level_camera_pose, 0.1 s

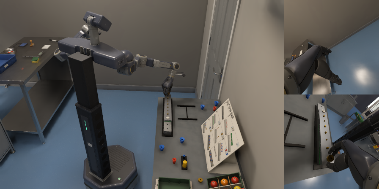R 199 1091 1613, 0 100 1, -59 1 -80, 27, tips 13 25 125, 25 67 126, 6 67 125, -10 42 56, -22 42 51. L -470 839 2037, 0 100 0, 0 0 -100, 96, tips 15 12 123, 21 -106 124, 4 -106 125, -13 -107 122, -28 -104 102. Base. Camera 2023, -1 56 83, 100 2 0
R550773653500600501441501420027t500500500i500500500m500500500r500500500l500500500 L383710759500600500500500400096t500500500i500500500m500500500r500500500l500500500 B500500500

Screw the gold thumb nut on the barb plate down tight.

R550773653500600501486500401034t501497500i499503500m500503500r500499506l501498505 L382710760
